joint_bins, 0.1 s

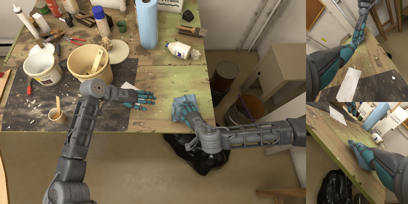R joints 74 12 -105 100 26 -73 87, 486 90 777, 13 -5 -99, 95 30 11, 30, tips 55 104 75, 26 143 97, 4 153 102, -18 145 97. L joints 34 54 -26 84 95 -81 -72, 548 355 854, 10 -4 -99, -17 98 -5, 29, tips 56 -104 74, 27 -143 97, 4 -153 101, -17 -145 98. Torso joints 358. Base. Camera 193 232 1587, 46 4 -89, 1 -100 -4

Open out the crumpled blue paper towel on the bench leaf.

129 128 130 128 130 128 126 67 128 128 128 128 128 128 128 127 129 128 128 128 134 119 123 124 125 125 126 77 128 128 128 128 128 128 128 128 128 128 128 128 128 128 128 128
